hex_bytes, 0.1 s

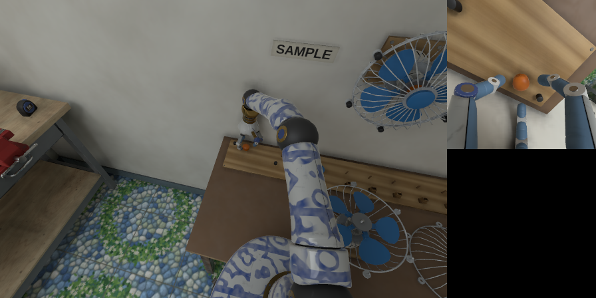R 108 738 629, 0 100 -1, -98 0 22, 64, tips 0 -40 147, 35 20 147, -34 20 147. Base. Camera 1547, 0 78 63, 100 0 0

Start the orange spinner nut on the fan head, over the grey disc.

8008008008008008008D7800800800800800800800800800800800800
